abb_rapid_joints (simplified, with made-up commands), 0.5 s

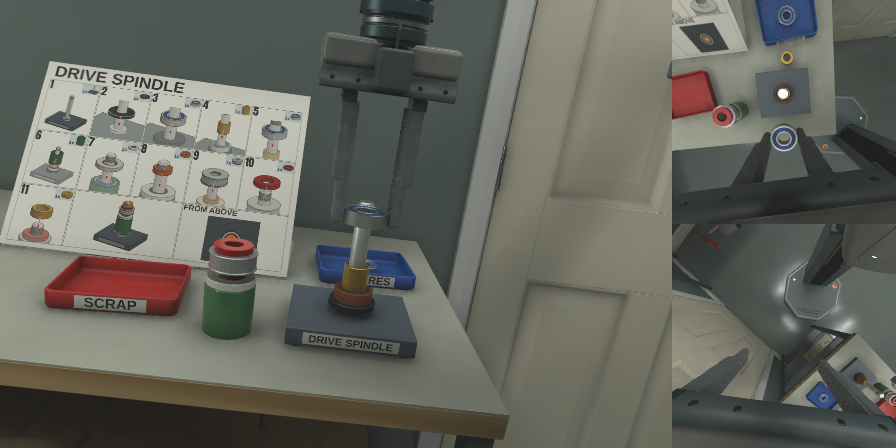R joints -9 145 31 133 -38 64 -129, 370 -238 1244, 0 0 -100, 0 100 0, 128. L joints 95 48 -90 128 -85 91 46, 473 213 1050, 0 0 -100, -55 -83 0, 46. Torso joints 757. Base. Camera 79 561 1173, 76 -60 -26, -59 -80 13
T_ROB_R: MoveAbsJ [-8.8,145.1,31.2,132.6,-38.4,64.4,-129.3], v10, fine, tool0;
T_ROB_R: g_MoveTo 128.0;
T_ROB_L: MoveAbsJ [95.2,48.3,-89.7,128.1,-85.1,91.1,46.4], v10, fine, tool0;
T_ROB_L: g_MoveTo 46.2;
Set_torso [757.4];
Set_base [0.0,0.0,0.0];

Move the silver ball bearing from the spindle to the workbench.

T_ROB_R: MoveAbsJ [-8.7,145.2,31.2,132.5,-38.4,64.6,-129.3], v10, fine, tool0;
T_ROB_L: MoveAbsJ [82.4,51.0,-97.3,130.5,-102.3,83.2,47.1], v300, fine, tool0;
T_ROB_L: g_MoveTo 36.2;
Set_torso [756.4];
Set_base [0.0,-0.1,0.0];
